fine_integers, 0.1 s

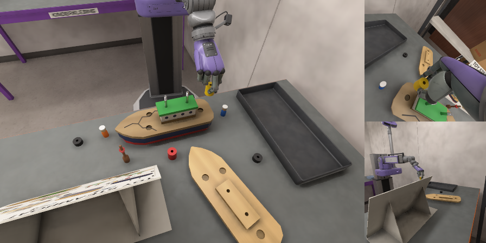R 678 87 187, 0 0 -100, 99 13 0, 23, tips 14 26 122, 24 64 123, 6 64 123, -8 28 64, -17 31 57. Base. Camera 1102 -79 574, -61 11 -79, 17 99 1
67803,8656,18703,20714,23601,-61,2274,1406,2627,12203,2399,6394,12308,619,6407,12251,-759,2837,6417,-1703,3109,5685,0,0,0

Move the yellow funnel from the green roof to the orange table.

68159,13418,14827,20707,23621,-2,769,1709,4528,11654,2195,5347,12058,621,5656,12002,-773,2835,6261,-1630,3113,5715,-8,0,1
